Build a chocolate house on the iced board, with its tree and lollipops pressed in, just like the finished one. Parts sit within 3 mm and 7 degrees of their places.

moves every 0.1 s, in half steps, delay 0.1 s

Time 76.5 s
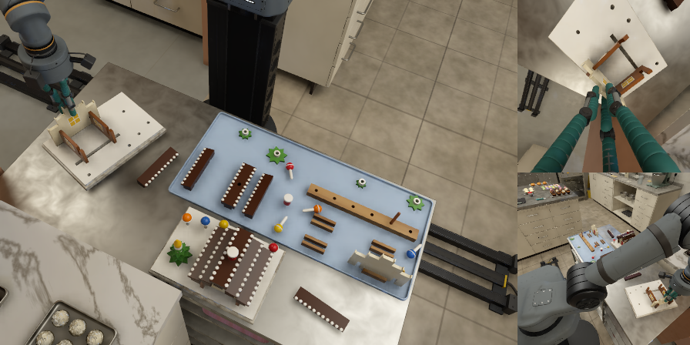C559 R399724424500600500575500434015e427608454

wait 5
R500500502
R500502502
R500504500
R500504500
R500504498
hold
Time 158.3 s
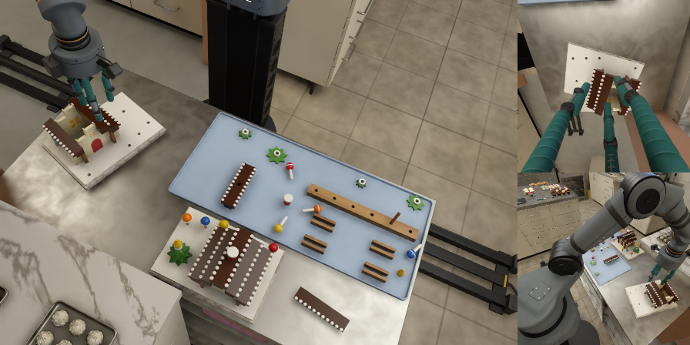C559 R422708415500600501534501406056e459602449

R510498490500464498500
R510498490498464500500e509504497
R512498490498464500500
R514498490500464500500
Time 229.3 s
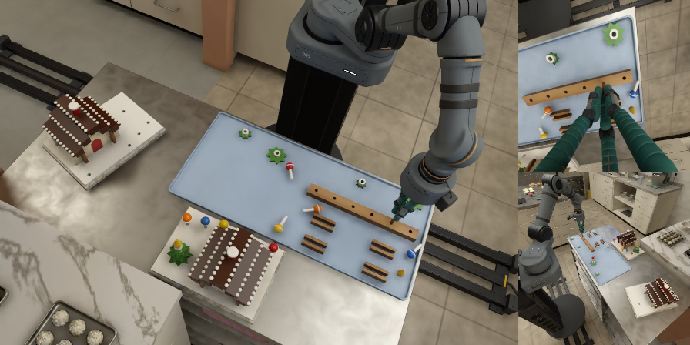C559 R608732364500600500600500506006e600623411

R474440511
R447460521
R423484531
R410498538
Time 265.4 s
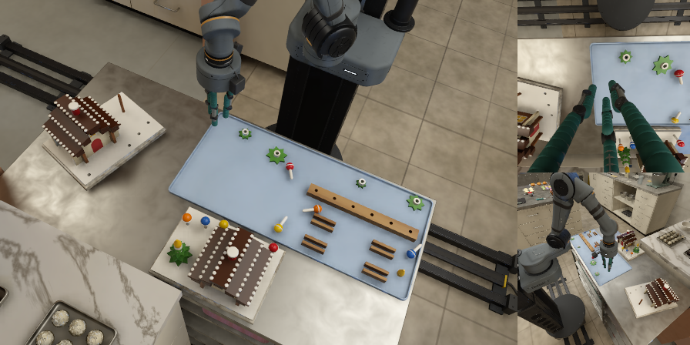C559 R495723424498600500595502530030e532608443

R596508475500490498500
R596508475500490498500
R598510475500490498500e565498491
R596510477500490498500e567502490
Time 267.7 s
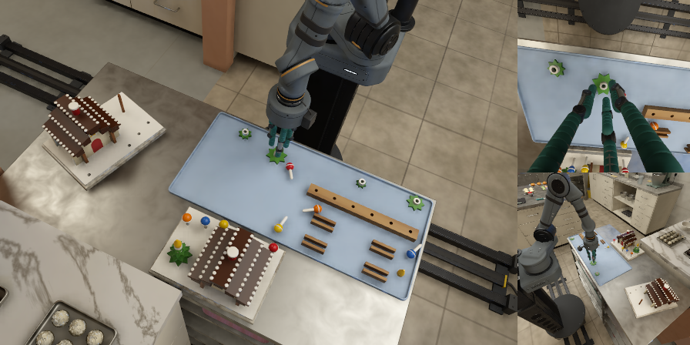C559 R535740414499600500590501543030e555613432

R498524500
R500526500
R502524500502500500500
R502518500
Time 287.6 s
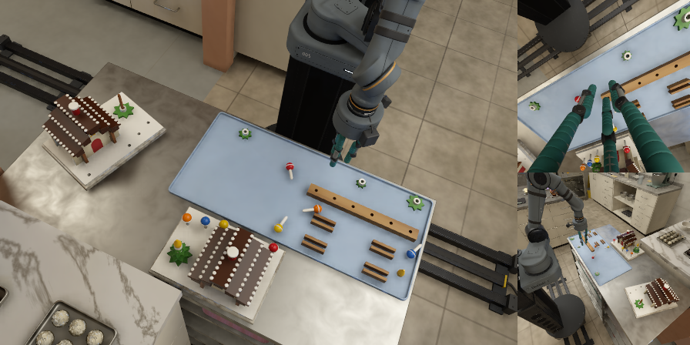C559 R576725396499600501598501480031e588609436

R594504472498504498500
R598504473498506498500
R599502471
R596504473498504500500
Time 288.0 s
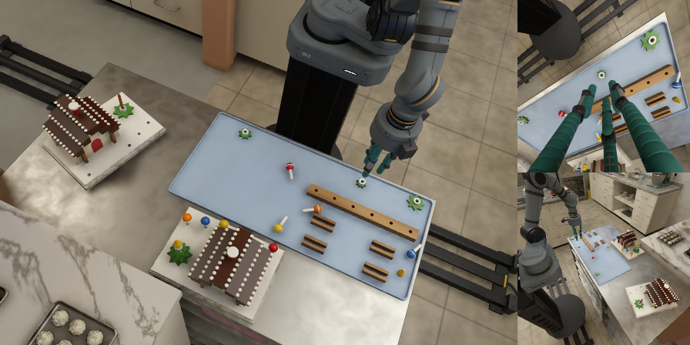C559 R594726391499600501597501477031e596611434

R592506472498504498500
R592506472498504498500
R591506472498504498500
R586510475498504498500
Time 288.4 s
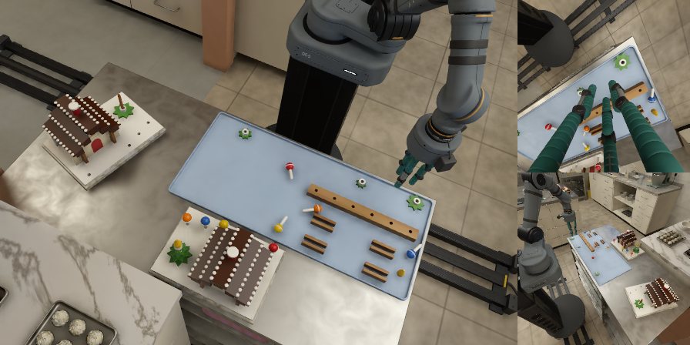C559 R615727385499600501597501474031e606615430

R573520477498504498500
R548542484
R522558492
R505550497
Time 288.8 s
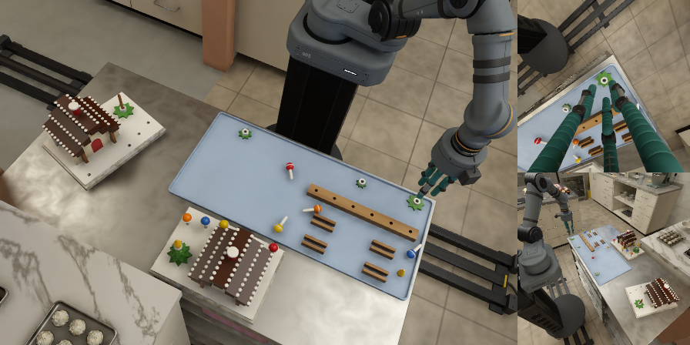C559 R629735381499600501596501472031e616623424

R498534500
hold
R498504500500500500500
R498500500
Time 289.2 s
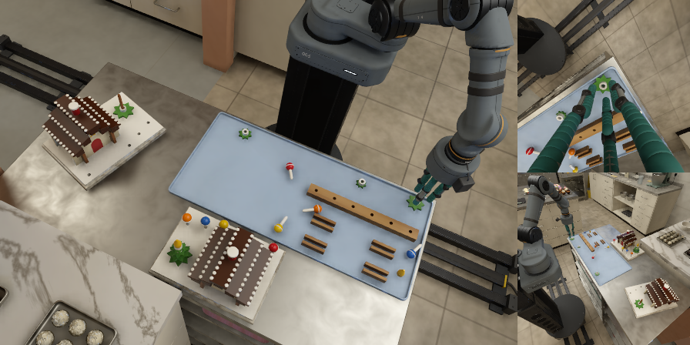C559 R629740381500600500596500472031e616625422

hold
hold
hold
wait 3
R500508500
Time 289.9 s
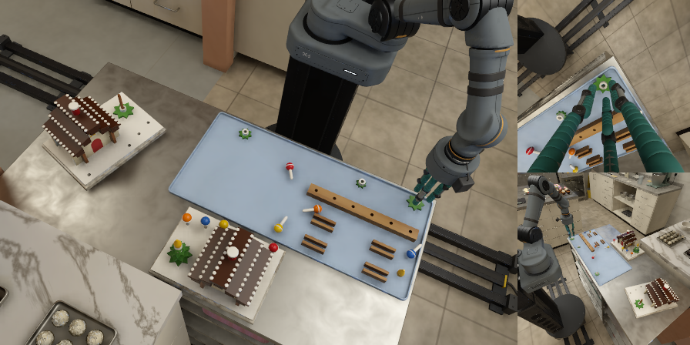C559 R628740381500600500596500472031e616625422

R502516500
R502522502e506516499
R502524502
R502520502
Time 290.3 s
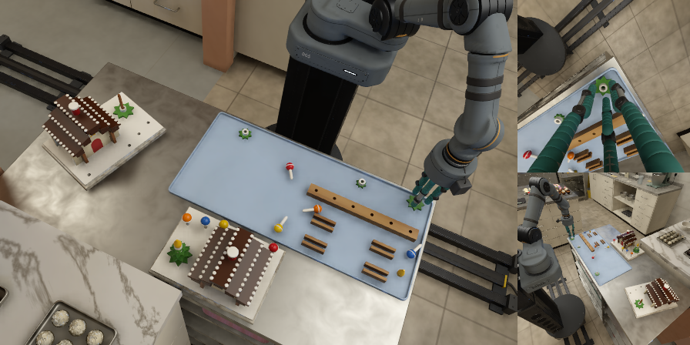C559 R629744381500600501596500472031e617628421

R500518500
hold
hold
hold
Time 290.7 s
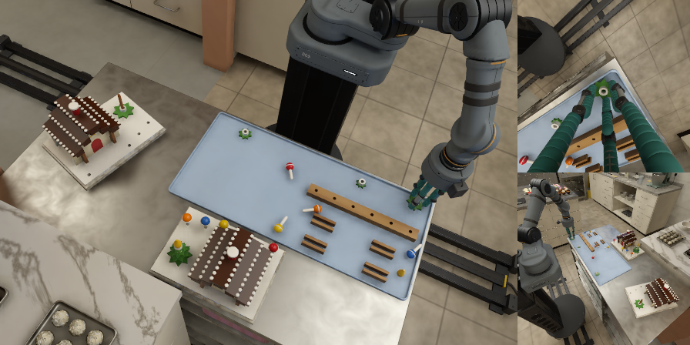C559 R629746381500600501596500472031e618629420

hold
R500502500500500500483
hold
R500500500
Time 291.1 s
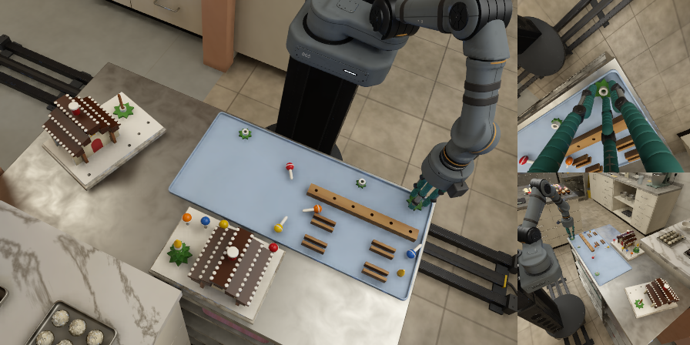C559 R629746382500600501596500472024e618629420

hold
hold
hold
hold
hold
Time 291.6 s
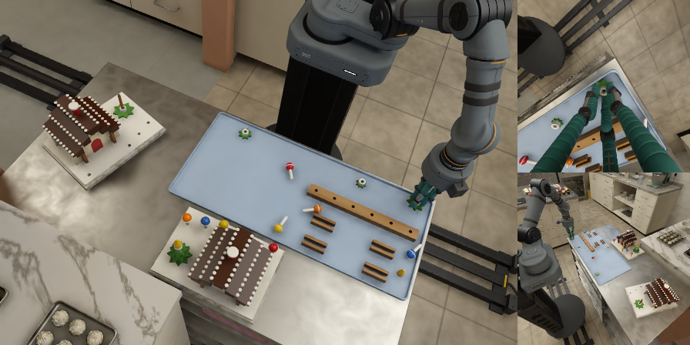C559 R629746381500600500596500472017e618629420

hold
hold
hold
hold
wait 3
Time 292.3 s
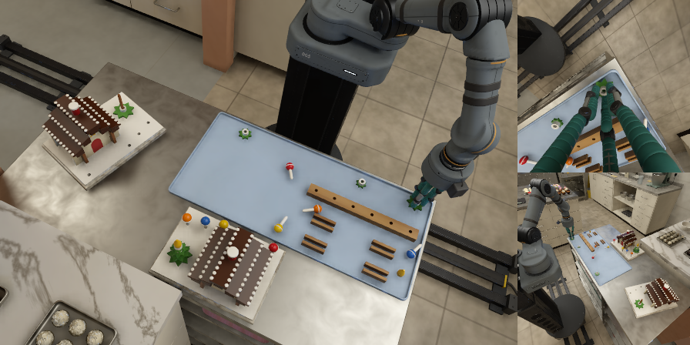C559 R629746381500600500596500472017e618629420

R500490500
R502476502
R502454502
R496438501
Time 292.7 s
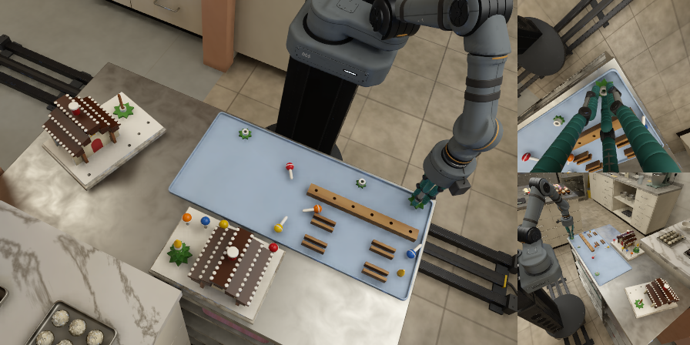C559 R629743382500600500596500472017e617628421

R476440508
R450454517500498500500
R427472523500496500500
R411484529502496500500
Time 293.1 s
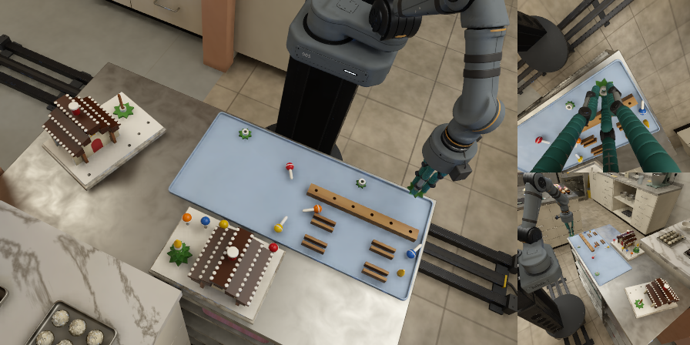C559 R619731385500600499596499473017e610618429

R406490528502496500500
R406492526502496502500
R408494528502496502500
R408494528502494502500
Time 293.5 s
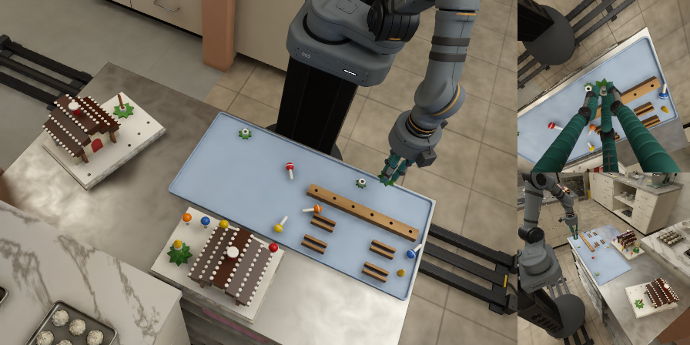C559 R602729390500600499597499476017e602614432

R406494528
R406494526502496502500
R406494526502494500500
R408492526502494500500
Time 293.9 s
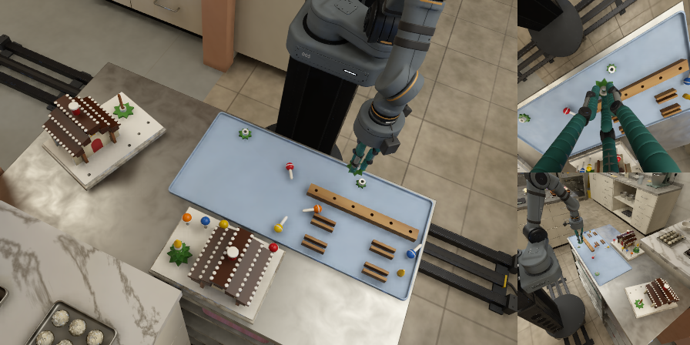C559 R581728396500600499598500480017e591610435

R410490526502496502500
R409490528502496502500e463496514
R409488530502496502500
R409488530502496502500
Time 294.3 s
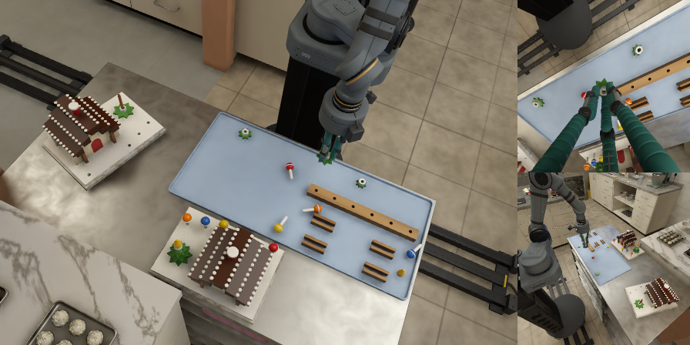C559 R562726402500600500599500484017e581608437

R408492528502496502500
R406494528500494500500
R406494528500494500500
R405494530
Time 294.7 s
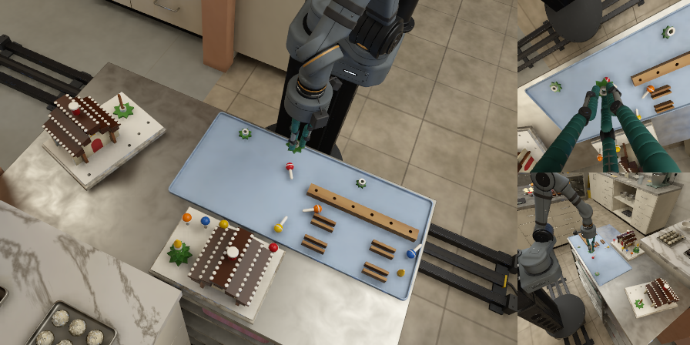C559 R541724408500600500599500488017e571607439

R408494528502496502500
R408492524500494502500
R408492524
R406494526500496500500
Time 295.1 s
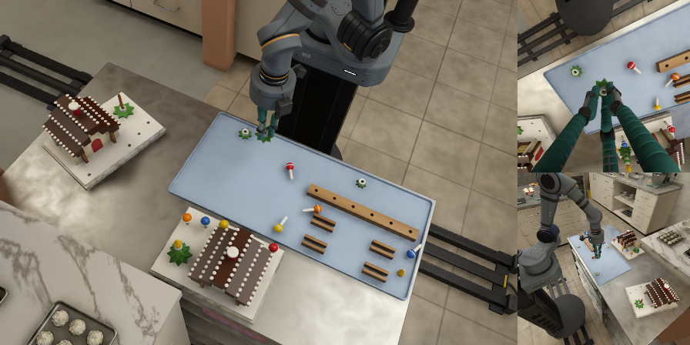C559 R519722415500600499600500491017e555608439

R406494526502494500500
R406494526502494502500
R406492528500496502500
R405490530500496502500
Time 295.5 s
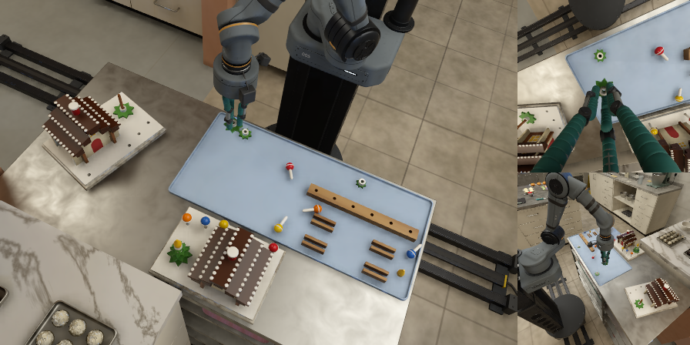C559 R498720420500600500600500495017e541610440

R403490529500496502500
R406492528500496502500
R406494528500496502500e435522509
R405494530500494502500
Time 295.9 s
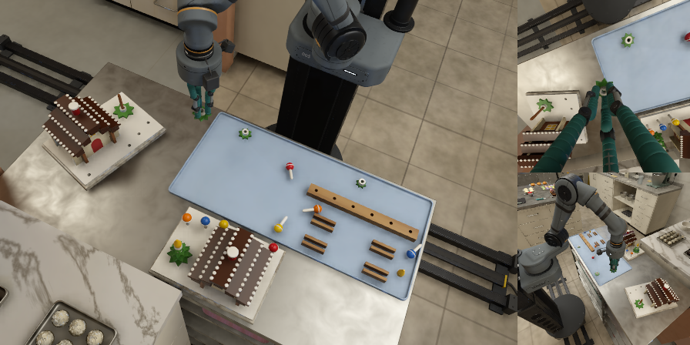C559 R478718426500600500600500498017e526614442

R407492530498494502500
R408492528498496502500
R406494528500496502500
R404494525500494502500
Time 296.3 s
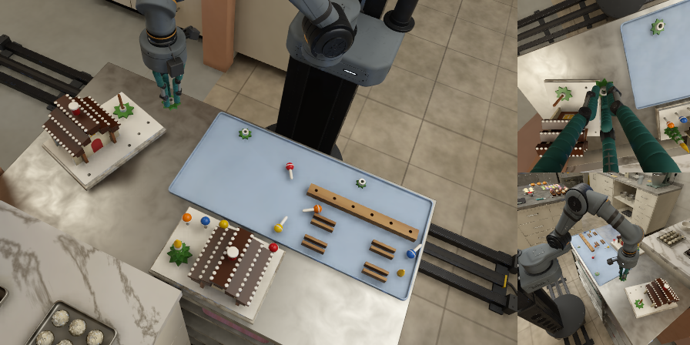C559 R460717432500600500600500502017e514618444

R406494526
R409496530500496502500
R411498531500496502500
R413502529498496502500
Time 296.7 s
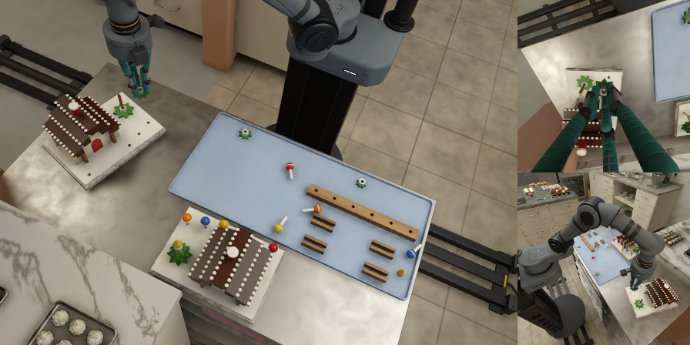C559 R438716439500600501600500506017e493626449

R428520526
R448536519
R474536509
R491526503
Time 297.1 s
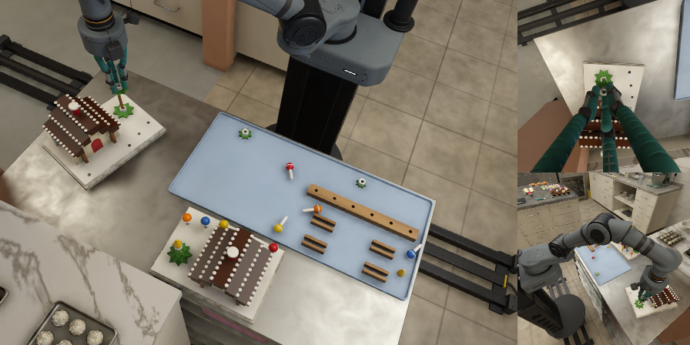C559 R426722443500600499600500507016e483634453

R500514500
hold
R502500500
hold
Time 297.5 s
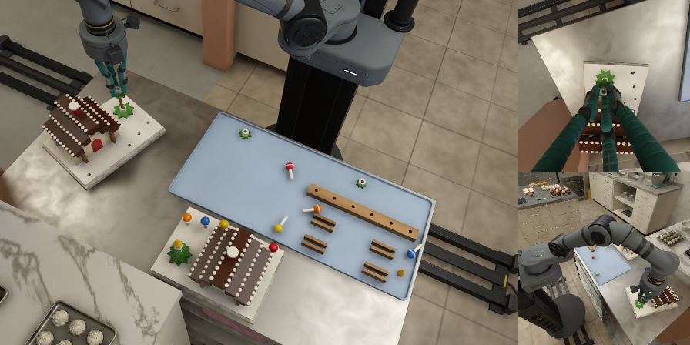C559 R426724443499600499600501507016e483635453

hold
hold
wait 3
R501500494
R500500490
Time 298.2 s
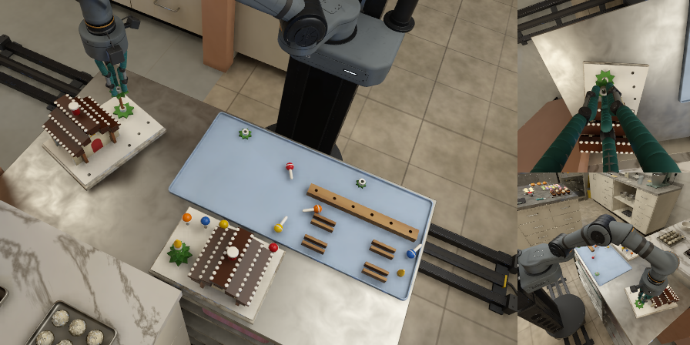C559 R426723443499600499600501507016e483635453

R500500490
hold
hold
hold
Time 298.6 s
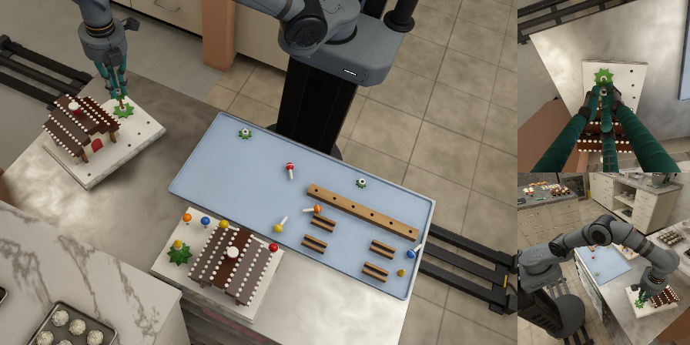C559 R426723442499600500600501507016e483635452

hold
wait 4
R500502500502500500500
R500502502
hold
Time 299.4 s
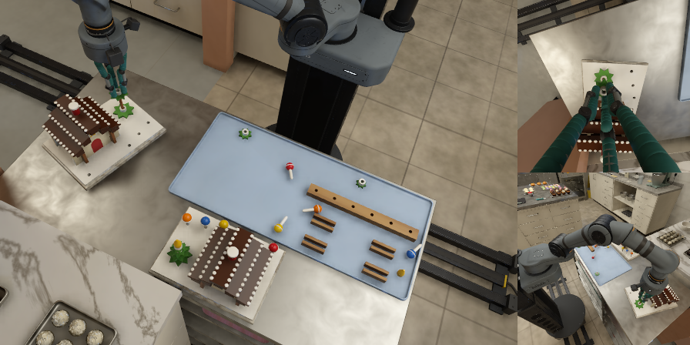C559 R426724442499600500600501507016e483635452

hold
hold
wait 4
R500506500
R500510500
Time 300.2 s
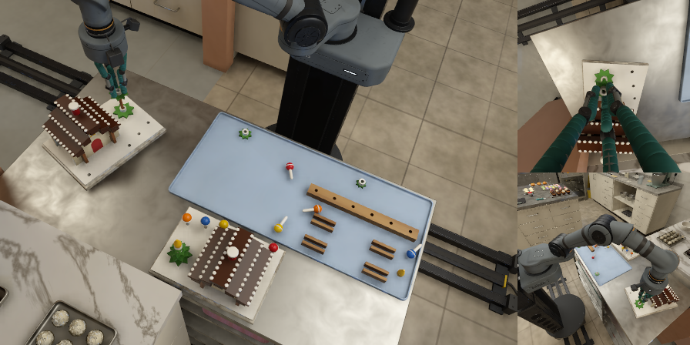C559 R426724442499600500600501507016e483635452

R500512500
R500512500
R500512500e499512496
R500510500
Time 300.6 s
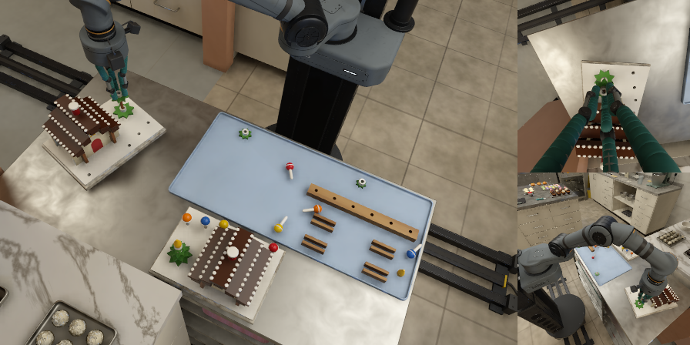C559 R426727442499600500600501507016e482637452

hold
hold
hold
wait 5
R500506498
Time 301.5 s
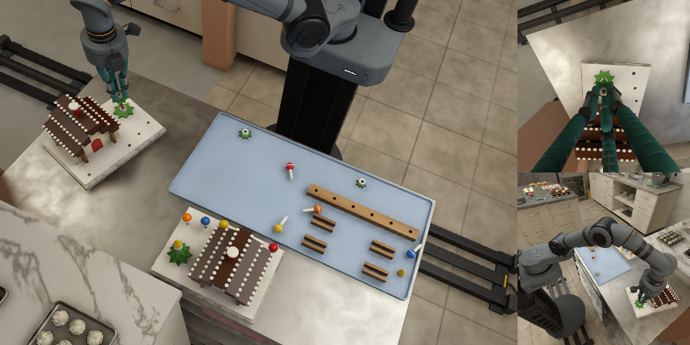C559 R426727442499600500600501507016e483637451

R499512496
R498516498
R500516500
R500516500
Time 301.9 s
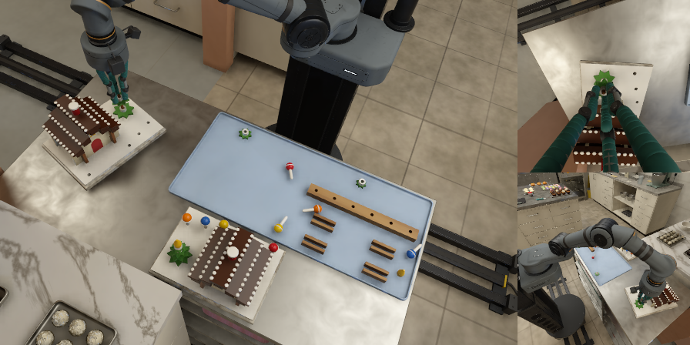C559 R426730442499600500600501507016e482639451

R500514498
hold
hold
hold
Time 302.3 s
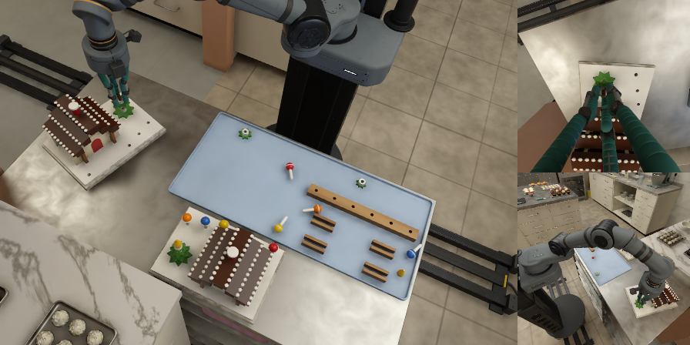C559 R426732442499600500600501507016e482640451

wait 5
R500506500
R500510500
R500514500
R500516500
